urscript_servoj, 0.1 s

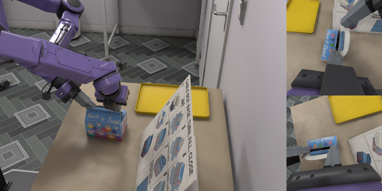R joints 107 20 42 80 -20 -42 127, 569 -55 146, 5 47 -88, 100 -9 0, 0. L joints 61 20 81 110 -19 101 -118, 466 -25 115, 71 -7 -70, -10 -100 -1, 0. Torso joints 841. Base. Camera 761 -917 837, -10 80 -59, 99 12 0
servoj([1.8591, 0.3548, 0.7354, 1.4004, -0.3491, -0.7274, 2.2177]) # right
rq_move(255) # right
servoj([1.0728, 0.3539, 1.4204, 1.9161, -0.3245, 1.7612, -2.0562]) # left
rq_move(255) # left
set_torso([0.841])
set_base([0.000, 0.000, 0.0000])

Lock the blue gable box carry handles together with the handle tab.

servoj([1.8547, 0.3540, 0.7385, 1.3927, -0.3450, -0.7341, 2.2162]) # right
rq_move(254) # right
servoj([1.0655, 0.3471, 1.4125, 1.8962, -0.3212, 1.7526, -2.0602]) # left
rq_move(254) # left
set_torso([0.840])
set_base([0.000, 0.000, -0.0002])
